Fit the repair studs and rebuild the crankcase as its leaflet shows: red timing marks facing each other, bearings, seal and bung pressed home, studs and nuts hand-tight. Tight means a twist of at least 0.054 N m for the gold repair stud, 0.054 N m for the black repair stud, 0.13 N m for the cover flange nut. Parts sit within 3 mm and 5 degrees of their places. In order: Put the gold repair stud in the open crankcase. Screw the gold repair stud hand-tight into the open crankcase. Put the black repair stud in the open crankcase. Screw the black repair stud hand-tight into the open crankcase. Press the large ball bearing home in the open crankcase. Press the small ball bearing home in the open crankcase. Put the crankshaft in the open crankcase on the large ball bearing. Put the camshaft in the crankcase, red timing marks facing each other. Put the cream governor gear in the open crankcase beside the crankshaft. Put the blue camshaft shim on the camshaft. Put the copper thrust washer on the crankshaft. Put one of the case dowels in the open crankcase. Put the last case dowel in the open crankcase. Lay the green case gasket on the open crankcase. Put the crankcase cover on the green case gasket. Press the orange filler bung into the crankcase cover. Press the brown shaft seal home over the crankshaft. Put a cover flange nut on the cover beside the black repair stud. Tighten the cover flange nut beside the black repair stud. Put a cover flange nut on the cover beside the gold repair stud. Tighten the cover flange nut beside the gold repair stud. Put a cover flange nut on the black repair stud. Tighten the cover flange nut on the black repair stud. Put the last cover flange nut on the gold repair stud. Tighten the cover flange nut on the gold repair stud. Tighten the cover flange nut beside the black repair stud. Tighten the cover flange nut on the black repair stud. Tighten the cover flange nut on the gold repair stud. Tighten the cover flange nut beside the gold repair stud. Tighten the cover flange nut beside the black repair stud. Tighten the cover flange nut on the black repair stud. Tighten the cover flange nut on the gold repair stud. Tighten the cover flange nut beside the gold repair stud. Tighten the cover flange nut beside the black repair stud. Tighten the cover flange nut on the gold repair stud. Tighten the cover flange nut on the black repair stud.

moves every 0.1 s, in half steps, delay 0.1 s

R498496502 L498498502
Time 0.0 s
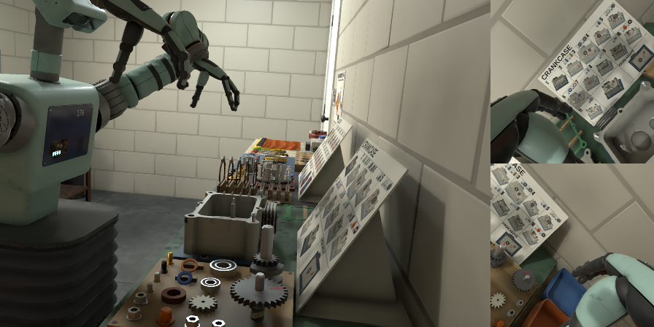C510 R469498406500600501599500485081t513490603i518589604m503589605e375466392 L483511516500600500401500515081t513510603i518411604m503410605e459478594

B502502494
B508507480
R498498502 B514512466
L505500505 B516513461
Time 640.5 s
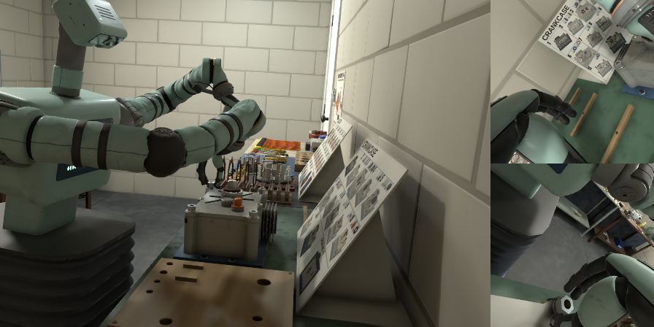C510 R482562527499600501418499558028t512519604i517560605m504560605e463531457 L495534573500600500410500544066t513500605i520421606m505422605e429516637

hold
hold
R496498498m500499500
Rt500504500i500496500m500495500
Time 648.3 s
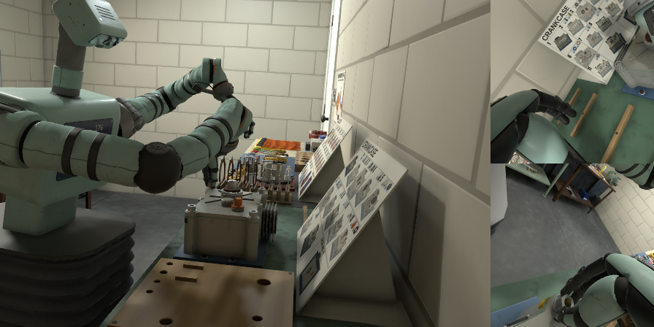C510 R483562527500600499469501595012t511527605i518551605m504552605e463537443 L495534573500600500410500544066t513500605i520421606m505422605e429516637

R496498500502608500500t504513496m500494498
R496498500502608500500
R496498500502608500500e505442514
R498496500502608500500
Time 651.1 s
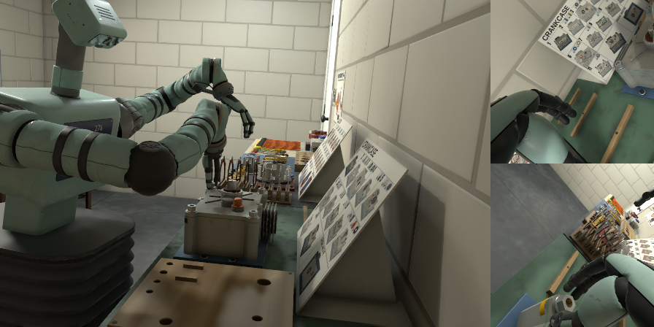C510 R482562527500600499500501600028t512519605i518560606m503560605e462535436 L495534573500600500410500544066t513500605i520421606m505422605e429516637

R498496498500390500500
R498496498500390500500
R498496500500398500500
R496496500500438500500
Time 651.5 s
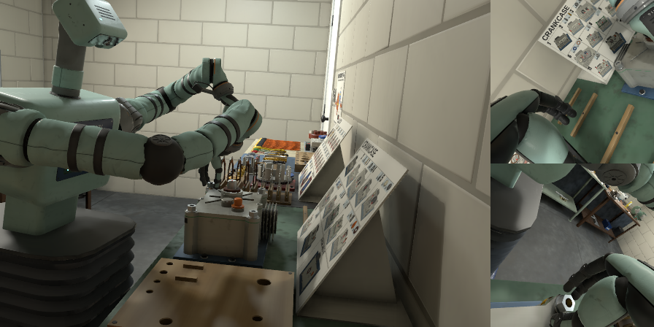C510 R483562527500600500426500568028t512519605i518560606m503560605e463534451 L495534573500600500410500544066t513500605i520421606m505422605e429516637

R496496498498478498500
R498496496498496498500
hold
Rt501505500i500496500m500497500
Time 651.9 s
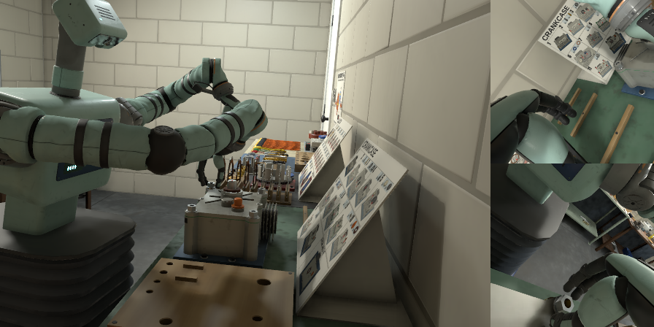C510 R483562527500600500415500553028t512519605i518560606m503560605e463531459 L495534573500600500410500544066t513500605i520421606m505422605e429516637

Rt501508500i500493500m500495500
Rm500495500
Rt500506500i500493500m500494500
Rt500501500i500493500m500494500
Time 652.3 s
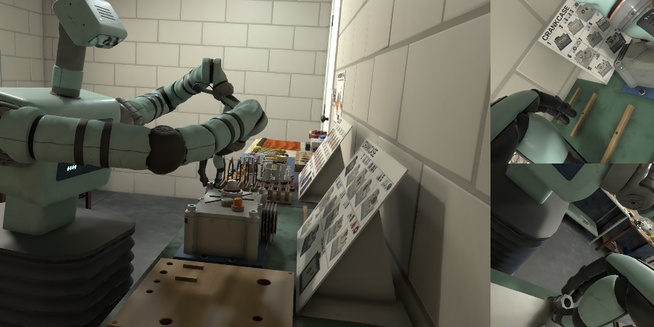C510 R483562527500600499415500553017t513525605i518554606m503555605e463531459 L495534573500600500410500544066t513500605i520421606m505422605e429516637

Ri500493500m500494500
R496498498500508500500t500500499i500498499m500494500
R496498498500546500500m500496500
R498500498500588500500t501509498i499494498m500499499e503538424
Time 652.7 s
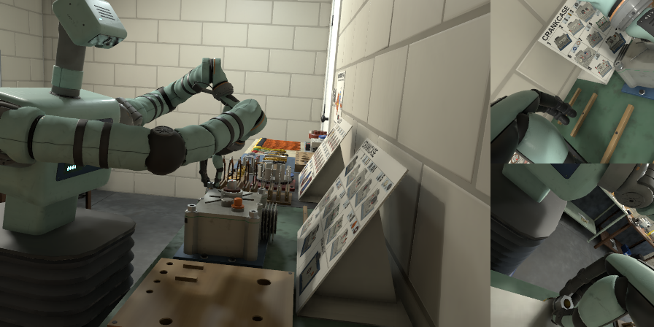C510 R482562527500600499419501559014t512523605i518550606m503549606e463531458 L495534573500600500410500544066t513500605i520421606m505422605e429516637

R498500496502606500500t502515497i499491498m500499498
R498498496502610500500t501512497i499492498
R498500498502610500500m501496498e494496434
R498500500502610500500i499491497m501494498
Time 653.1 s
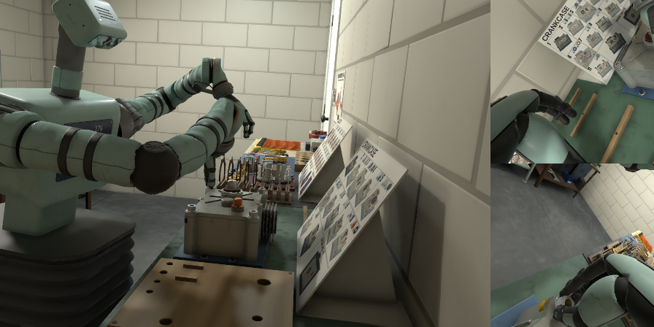C510 R482562527500600499486501599011t513527605i518550606m503551606e463536441 L495534573500600500410500544066t513500605i520421606m505422605e429516637

R498500500502610500500t501510497e500462472
R498500498502610500500t501512497i499491497
R498500496502610500500t502513496i500491497m500493497
R498500496502610500500
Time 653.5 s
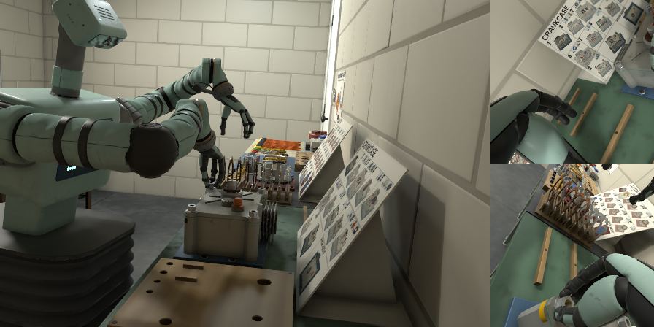C510 R482562528500600500564501577011t512527605i518549606m503551606e463527435 L495534573500600500410500544066t513500605i520421606m505422605e429516637

R498500498502612500500
R498498498500612500500
R498498498500610500500
R498498498500602500500
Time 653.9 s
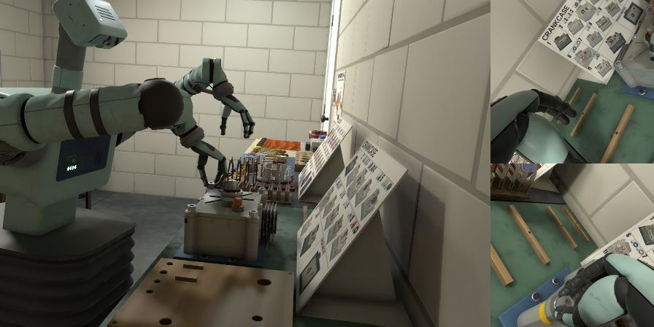C510 R483562528499600501600501503010t513527604i519548606m503551605e462509449 L495534573500600500410500544066t513500605i520421606m505422605e429516637

R496498498498564498500
R496498498498522498500
R496498496500504500500
hold
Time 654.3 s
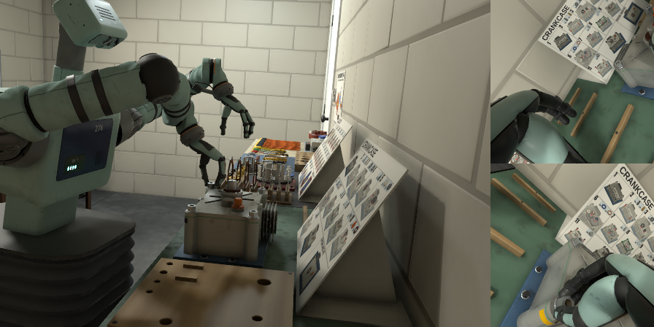C510 R483562528501600501594500465010t513527604i519548606m503551605e458497463 L495534573500600500410500544066t513500605i520421606m505422605e429516637

Rt500509498i498493498m501495498
Rt500503499i499498499m500498499
R496498498500498500500t500499500i500501500m500501500
R496498498500494500500t500499500m500502500
R496498498500488500500t500498500i501501500m500502500e509520485
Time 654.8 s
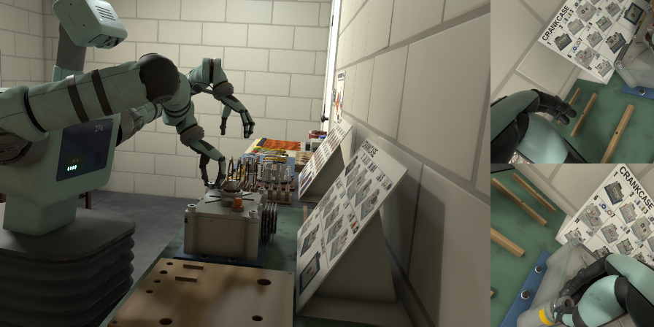C510 R483562528501600501594500466012t513526605i519549606m503551605e458497463 L495534573500600500410500544066t513500605i520421606m505422605e429516637

R496498498500454500500t500498500i500502500m500503500
R496498498500416500500t500495500i500507499m500505500
R496498496500398500500t500494500i500512499m500507500
R498498496500390500500i499510499m500505500
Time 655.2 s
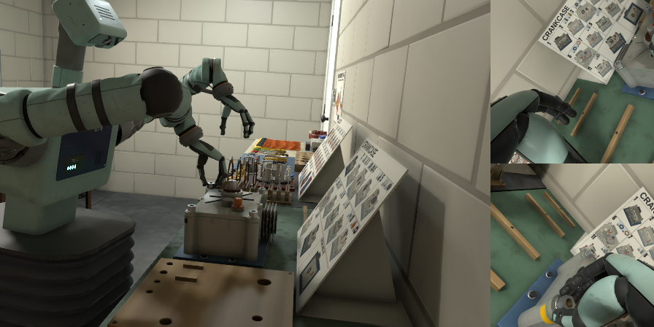C510 R482562528500600501600500501017t513524605i519552606m503555606e462506453 L495534573500600500410501544066t513500605i520421606m505422605e429516637

R498498496500388500500i499505500
R498498498502388500500i499500500
R498498498502390500500i499498500
R500498496502390500500e495564490
